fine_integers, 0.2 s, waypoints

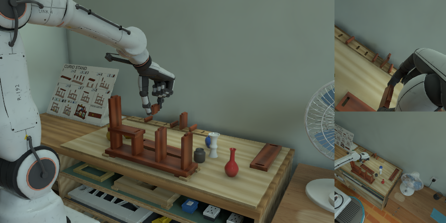R 605 13 180, 9 -1 -100, 100 -1 9, 30, tips 21 31 177, 22 102 178, 9 64 89, -14 60 80, -31 59 73. Base. Camera -297 -606 475, 82 51 -28, 53 -85 0
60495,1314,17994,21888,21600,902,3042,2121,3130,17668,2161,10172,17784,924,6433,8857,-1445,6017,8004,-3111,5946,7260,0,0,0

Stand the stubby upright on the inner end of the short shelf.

56097,1066,18136,21941,21679,708,1544,2431,6559,16748,2632,6845,16874,927,6436,8848,-1477,6059,7991,-3003,5859,7307,3,17,0
